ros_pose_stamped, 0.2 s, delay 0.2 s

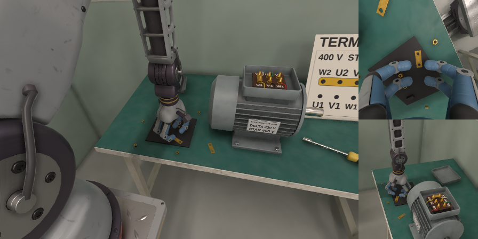R 666 -40 31, 0 0 -100, -85 53 0, 23, tips 18 -20 131, 18 19 130, -18 20 130, -18 -20 131. Base. Camera 225 -214 535, 70 23 -68, 25 -96 -7
pose: {position: {x: 0.6655, y: -0.0403, z: 0.0314}, orientation: {x: 0.485, y: -0.874, z: 0.002, w: 0.002}}
gripper: {position: 0.0232}
thumb: {thumb_x: 0.0184, thumb_y: -0.0198, thumb_z: 0.1308}
index: {index_x: 0.0184, index_y: 0.0194, index_z: 0.1303}
middle: {middle_x: -0.0184, middle_y: 0.0196, middle_z: 0.1303}
ring: {ring_x: -0.0184, ring_y: -0.0200, ring_z: 0.1306}
base: {forward: 0.0000, left: 0.0000, turn_left: 0.000}

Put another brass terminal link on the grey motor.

pose: {position: {x: 0.6653, y: -0.0398, z: 0.0190}, orientation: {x: 0.513, y: -0.858, z: 0.002, w: 0.001}}
gripper: {position: 0.0233}
thumb: {thumb_x: 0.0184, thumb_y: -0.0196, thumb_z: 0.1304}
index: {index_x: 0.0184, index_y: 0.0196, index_z: 0.1304}
middle: {middle_x: -0.0184, middle_y: 0.0198, middle_z: 0.1304}
ring: {ring_x: -0.0184, ring_y: -0.0202, ring_z: 0.1307}
base: {forward: -0.0002, left: 0.0000, turn_left: 0.000}
